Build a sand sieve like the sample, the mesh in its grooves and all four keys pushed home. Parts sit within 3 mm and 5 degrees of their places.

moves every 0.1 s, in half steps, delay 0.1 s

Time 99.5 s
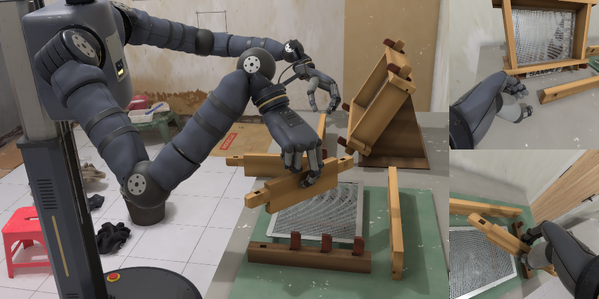C524 R525614467500600500564500423011t515535624i523561625m506561625r490543556l478542550e450618474 L560636614483576437403500525024t515472624i521433625m504433625r487433622l472431609e471595682

R498498545502468501500
R498498545500468500500
R497496546500468500500
R495494545502468501500
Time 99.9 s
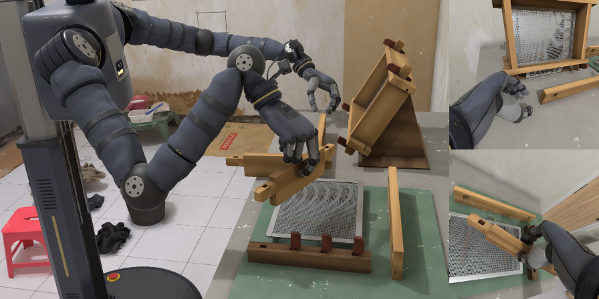C524 R524614476499600500580500440011t515535624i523561625m506561625r490543556l478542550e449620474 L560636614483576437403500525024t515472624i521433625m504433625r487433622l472431609e471595682

R495496545502470501500
R495498545501470498500
R495498545501470498500
R495498545500470500500
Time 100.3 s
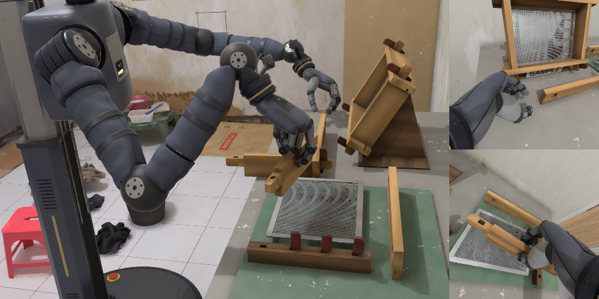C524 R523613485499600500591500458011t515535624i523561625m506561625r490543556l478542550e449621475 L560636614483576437403500525024t515472624i521433625m504433625r487433622l472431609e471595682

R495500545502468501500
R495502545502468501500
R496502548500470500500
R499500552500470500500e504498500
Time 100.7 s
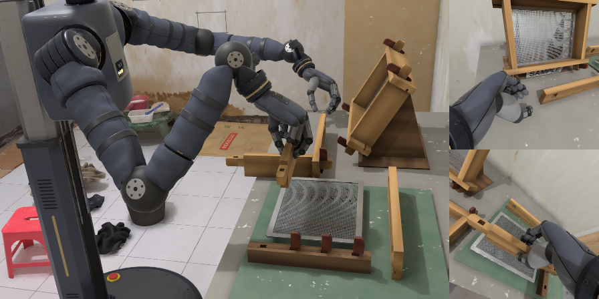C524 R522613495499600500598501480011t515535624i523561625m506561625r490543556l478542550e449622477 L560636614483576437403500525024t515472624i521433625m504433625r487433622l472431609e471595682

R501500551500468500500e505488487
R501500548500468500500e506488490
R501500548502470501500e509494500
R500502550502470501500e510498510
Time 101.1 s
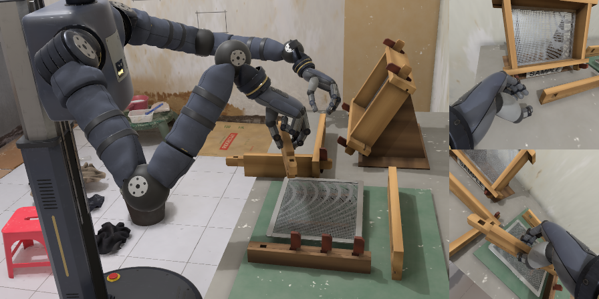C524 R522614507499600499600501506011t515535624i523561625m506561625r490543556l478542550e450620476 L560636614483576437403500525024t515472624i521433625m504433625r487433622l472431609e471595682

R497502551500468500500e511502513
R497502551500468500500
R497502551500468500500
R497502551500470500500
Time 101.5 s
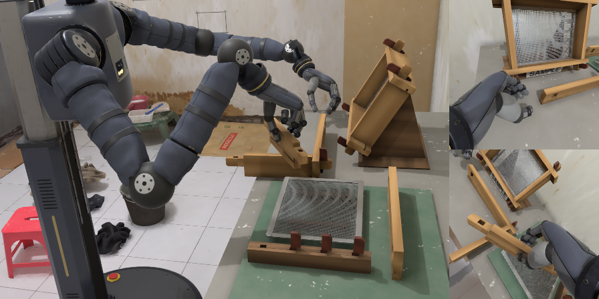C524 R522614517499600499596502527011t515535624i523561625m506561625r490543556l478542550e452620478 L560636614483576437403500525024t515472624i521433625m504433625r487433622l472431609e471595682

R497502551502470501500
R497504551502470501500
R498504554500468500500
R499502552500468500500
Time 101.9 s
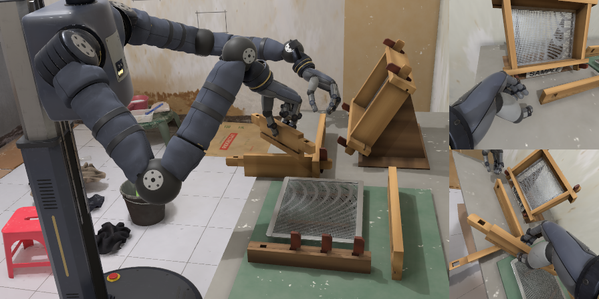C524 R521615529498600499586502551011t515535624i523561625m506561625r490543556l478542550e456620483 L560636614483576437403500525024t515472624i521433625m504433625r487433622l472431609e471595682

R500502550500470500500
R500502550500470500500
R499502552502468501500
R497500551499468502500
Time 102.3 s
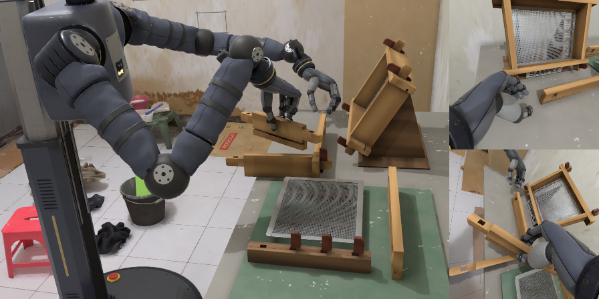C524 R521616539499600498574502567011t515535624i523561625m506561625r490543556l478542550e459620486 L560636614484576437403500525024t515472624i521433625m504433625r487433622l472431609e471595682

R497498551500470500500
R497500551500470500500
R497498551502470501500
R497498551502470501500
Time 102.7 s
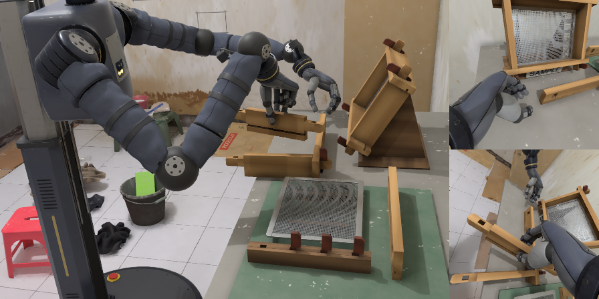C524 R520616550499600497556503583011t515535624i523561625m506561625r490543556l478542550e464618492 L560636614484576437403500525024t515472624i521433625m504433625r487433622l472431609e471595682

R496500553500468500500
R496502553500468500500
R499504552500470500500
R500508557500474500500
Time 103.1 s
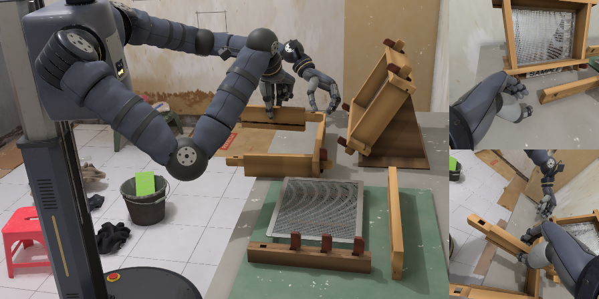C524 R520616561499600497535504594011t515535624i523561625m506561625r490543556l478542550e469616498 L560636614484576437403500525024t515472624i521433625m504433625r487433622l472431609e471595682

R501510564500482500500e522480519
R498518570502490501500e522472505
R495524571e520474504
R495528575e515486522
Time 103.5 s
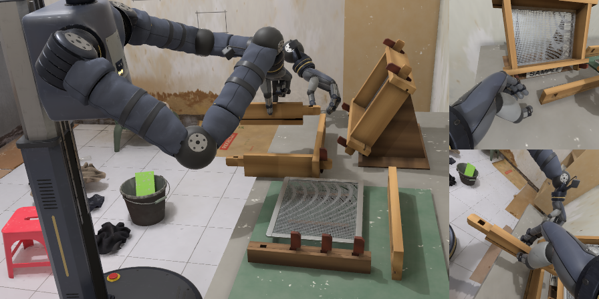C524 R519619575499600496521504598011t515535624i523561625m506561625r490543556l478542550e474612503 L560636614484576437403500525024t515472624i521433625m504433625r487433622l472431609e471595682

R496528578501500498500e512496541
R499530577
R500536571
R505548557
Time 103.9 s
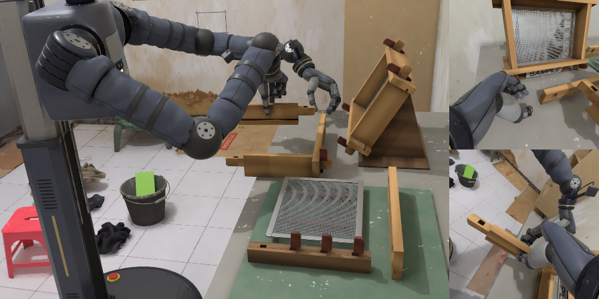C524 R519626592499600497520504598011t515535624i523561625m506561625r490543556l478542550e476610511 L560636614484576437403500525024t515472624i521433625m504433625r487433622l472431609e471595682

R510562544
R510550528
R503522511
hold
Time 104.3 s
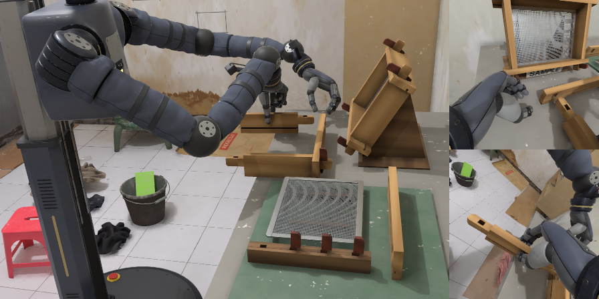C524 R520637602499600497520504598011t515535624i523561625m506561625r490543556l478542550e475613519 L560636614483576437403500525024t515472624i521433625m504433625r487433622l472431609e471595682

hold
hold
hold
R503502499
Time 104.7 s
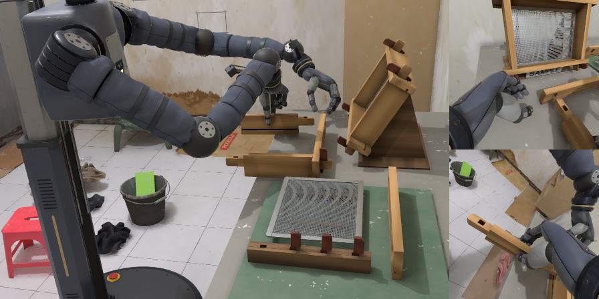C524 R520637602499600497520503598011t515535624i523561625m506561625r490543556l478542550e475613519 L560636614483576437403500525024t515472624i521433625m504433625r487433622l472431609e471595682

R506502497502502501500
R506502494
R507502492502500501500
R506502494502500501500
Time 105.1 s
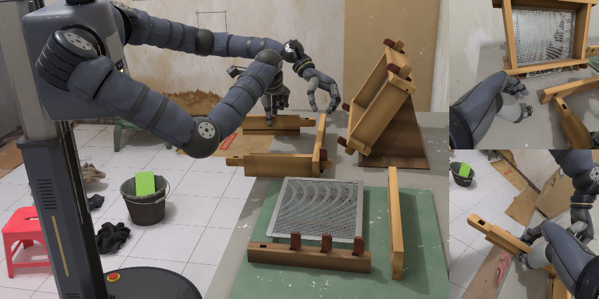C524 R521638601499600498521502598011t515535624i523561625m506561625r490543556l478542550e475613518 L560636614483576437403500525024t515472624i521433625m504433625r487433622l472431609e471595682

R507502495
hold
hold
hold
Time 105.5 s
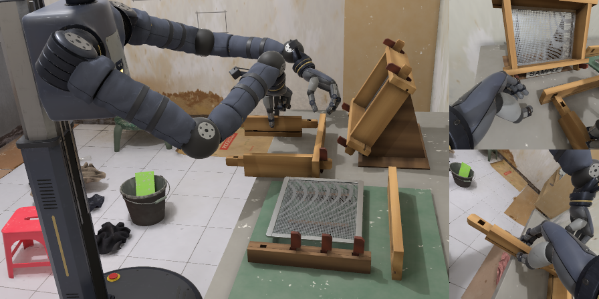C524 R522639601498600498521502598011t515535624i523561625m506561625r490543556l478542550e475613518 L560636614483576437403500525024t515472624i521433625m504433625r487433622l472431609e471595682

R505498496
R511498492
R516498493
R515500494
R514498496
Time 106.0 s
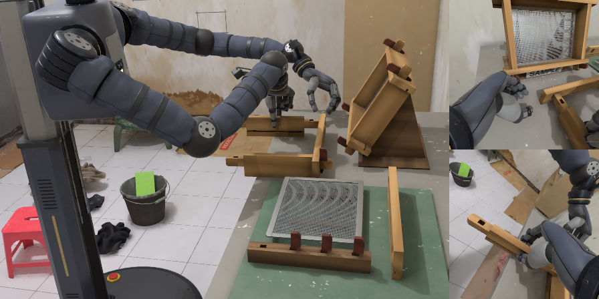C524 R524638599498600498521502598011t515535624i523561625m506561625r490543556l478542550e475613518 L560636614483576437403500525024t515472624i521433625m504433625r487433622l472431609e471595682

R515496494
R515496494
R515498494t502518494i499489496
R515498497
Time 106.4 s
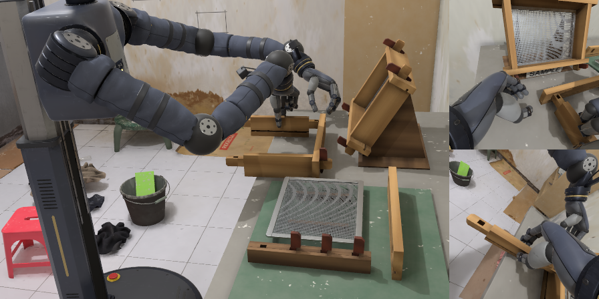C524 R528638598498600498521502598011t515535624i523561625m506561625r490543556l478542550e476611518 L560636614483576437403500525024t515472624i521433625m504433625r487433622l472431609e471595682

R515498497
R515500497
R513500498
R507498499
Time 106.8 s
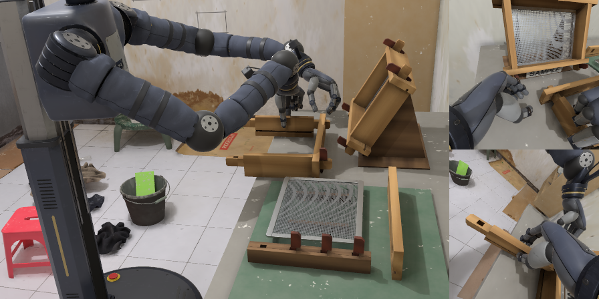C524 R531638598498600499521502598011t515535624i524560625m506561625r490543556l478542550e477610519 L560636614483576437403500525024t515472624i521433625m504433625r487433622l472431609e471595682

R503498499
hold
hold
R503498499
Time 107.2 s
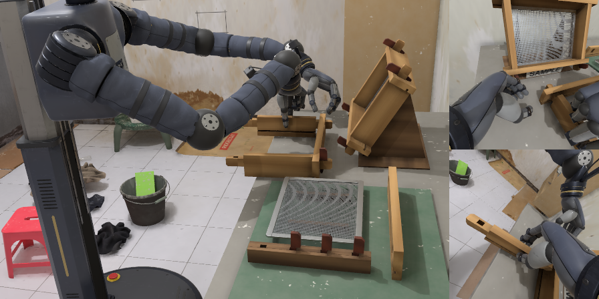C524 R532638598498600499521502598011t515534624i524560625m506561625r490543556l478542550e478609520 L560636614483576437403500525024t515472624i521433625m504433625r487433622l472431609e471595682

R505498498
R508498498
R508500498
R508500498502500501500
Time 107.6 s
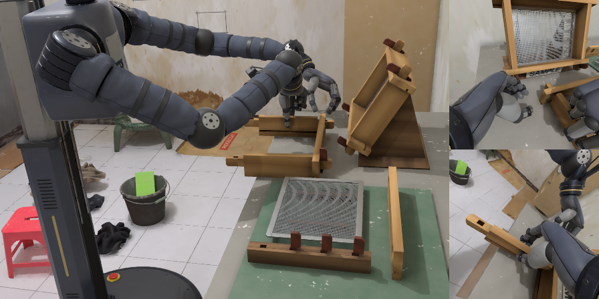C524 R534638597498600498521502598011t515534624i524560625m506561625r490543556l478542550e478609520 L560636614483576437403500525024t515472624i521433625m504433625r487433622l472431609e471595682

R506500497
hold
hold
hold
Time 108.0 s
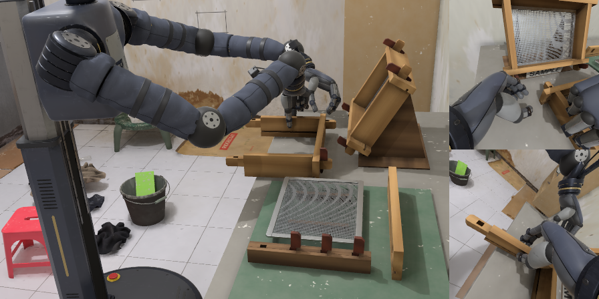C524 R535638597498600499521501598011t515534624i524560625m506561625r490543556l478542550e478608520 L560636614483576437403500525024t515472624i521433625m504433625r487433622l472431609e471595682

Rt501510497i499495498m500495498
Rt500501500i500499500m500499500
Rt500499500i500502500m500502500
Rt500498500i500503500m500503500
Rt500497500i500504500m500504500
Rt500491500i500507500m500507500r500499502l500499501
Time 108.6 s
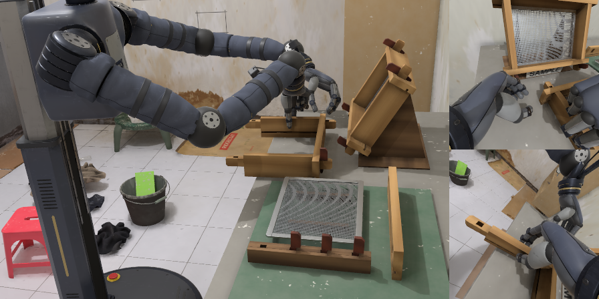C524 R535638597498600499521501598015t515532625i524562625m506563625r490543556l478542550e478608520 L560636614483576437403500525024t515472624i521433625m504433625r487433622l472431609e471595682

Rt500490500i500507500m500507500r500497503l501498505
Rt500493500r500498506l500499504
Ri499503500r500499504l501498504
Rm500501500r500500503l500499504
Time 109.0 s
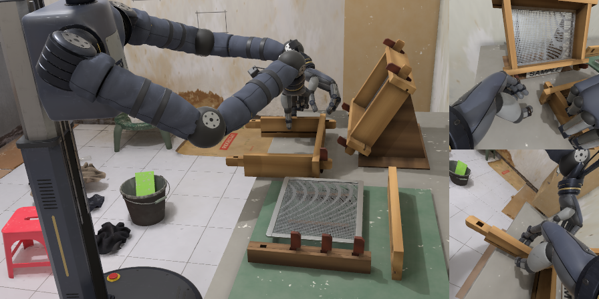C524 R535638597498600499521501598032t515523625i524570625m506570625r490540560l478540554e478608520 L560636614483576437403500525024t515472624i521433625m504433625r487433622l472431609e471595682

Rr500500502l501499504
Rr500500502
Rr500500502
Rr500500502l500500501
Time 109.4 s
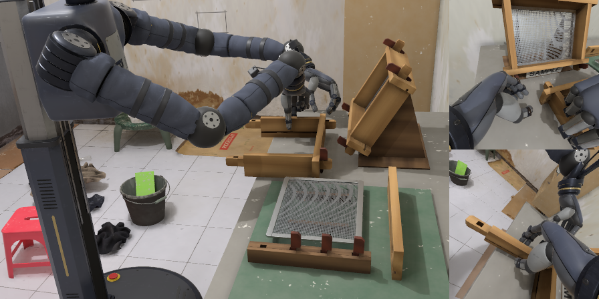C524 R535638597498600499521501598034t515522625i523571625m506571625r490540564l479539559e478608520 L560636614483576437403500525024t515472624i521433625m504433625r487433622l472431609e471595682

Rr500500502
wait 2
R488502505
R477504508
R474504511
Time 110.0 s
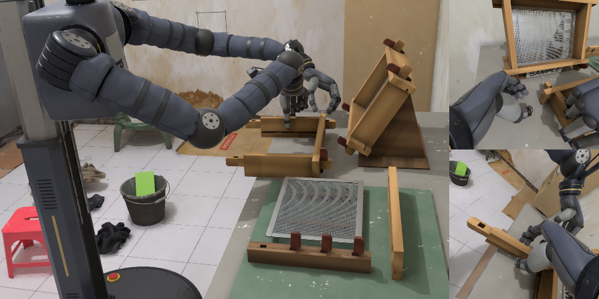C524 R532639598498600499521501598034t515522625i523571625m506571625r490540566l479539560e477609520 L560636614483576437403500525024t515472624i521433625m504433625r487433622l472431609e471595682

R475502512
R475502512
R476502510
R475500509
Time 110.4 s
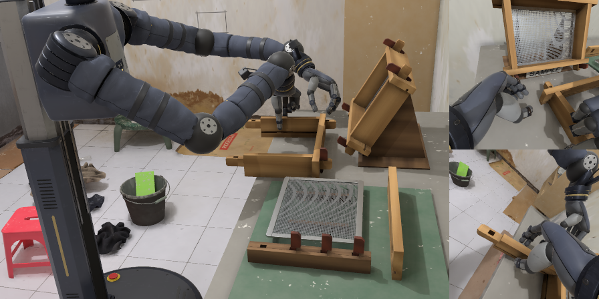C524 R528639600498600499521501598034t515522625i523571625m506571625r490540566l479539560e476611519 L560636614483576437403500525024t515472624i521433625m504433625r487433622l472431609e471595682

R476500510
R483502514
R492502518
R499500513
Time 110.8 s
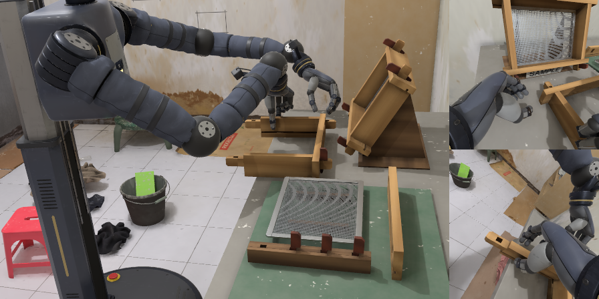C524 R523639602498600499521501598034t515522625i523571625m506571625r490540566l479539560e475613519 L560636614483576437403500525024t515472624i521433625m504433625r487433622l472431609e471595682

hold
hold
hold
R499480490
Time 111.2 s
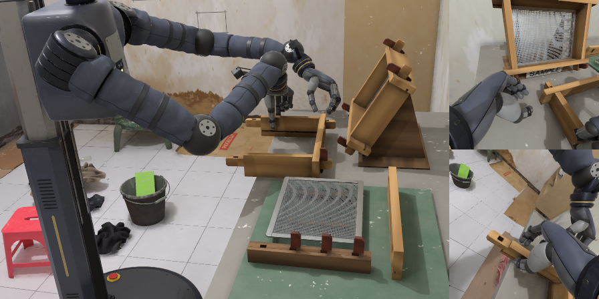C524 R524639603498600499521501598034t515522625i523571625m506571625r490540566l479539560e475613521 L560636614483576437403500525024t515472624i521433625m504433625r487433622l472431609e471595682

R498458483
R500446484
R501446489
R503450481
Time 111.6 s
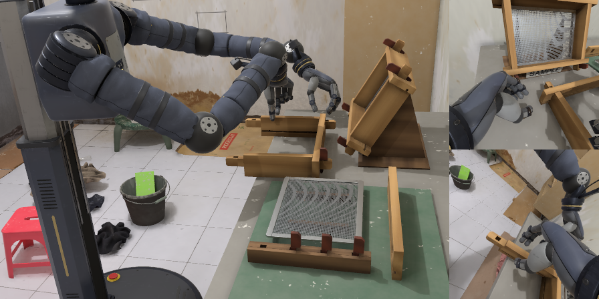C524 R524631601498600499521501598034t515522625i523571625m506571625r490540566l479539560e477611519 L560636614483576437403500525024t515472624i521433625m504433625r487433622l472431609e471595682

R501458469
R500466454
R496474445
R497476443
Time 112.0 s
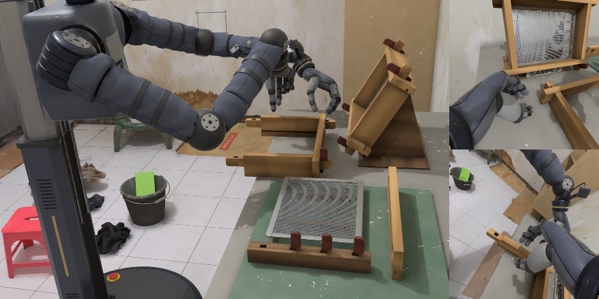C524 R524622593498600499521501598034t515522625i523571625m506571625r490540566l479539560e479607515 L560636614483576437403500525024t515472624i521433625m504433625r487433622l472431609e471595682

R498476451
R498484471
R499494490
hold
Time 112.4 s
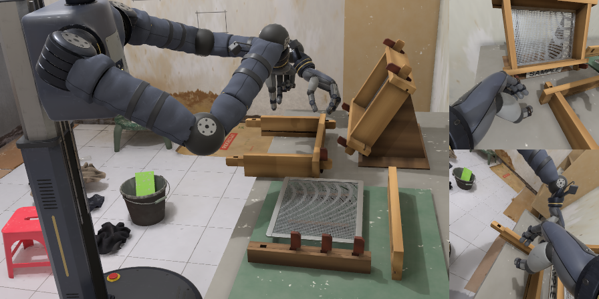C524 R523618585498600499521501598034t515522625i523571625m506571625r490540566l479539560e478607508 L560636614483576437403500525024t515472624i521433625m504433625r487433622l472431609e471595682

hold
Rt500499500i500502501m500499499
Rt500492501i499510502m499491494
Rt500480501i496521501m498481479
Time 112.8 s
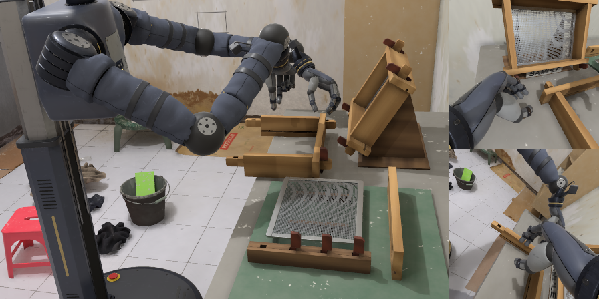C524 R523618585498600499521501598035t515521625i523573626m506570625r490540566l479539560e478607508 L560636614483576437403500525024t515472624i521433625m504433625r487433622l472431609e471595682

Rt500472499i494525499m499475462
Rt500475497i494522497m501483458
R500500500i495513497m501494474
Rm501499489
